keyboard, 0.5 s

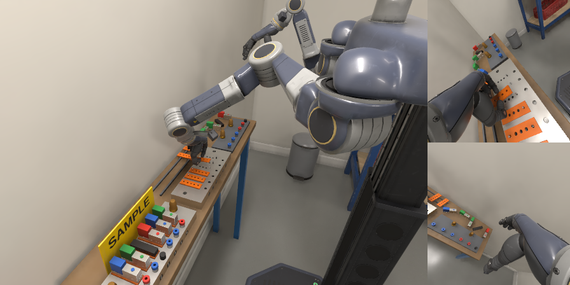R 193 257 1100, 0 100 0, -93 0 36, 96, tips 15 -12 123, 21 106 124, 4 106 125, -13 107 122, -28 104 102. L -40 540 753, 3 100 0, -35 1 -94, 10, tips 18 -30 106, 18 -63 108, 7 -45 65, -10 -42 57, -22 -41 52. Base. Camera 581, 1 52 85, 100 -2 0

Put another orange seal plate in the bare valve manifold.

L> d7 f6 s6 k1 l1 x10
